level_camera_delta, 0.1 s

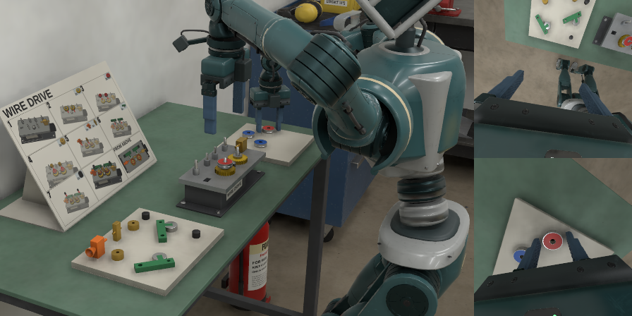R 113 776 1945, 0 100 0, 96 0 29, 50. L -11 471 1228, 0 100 0, 42 0 91, 110. Base. Camera 791, 1 41 91, 100 -3 0

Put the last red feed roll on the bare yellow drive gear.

R500500500500500500460 B500500500
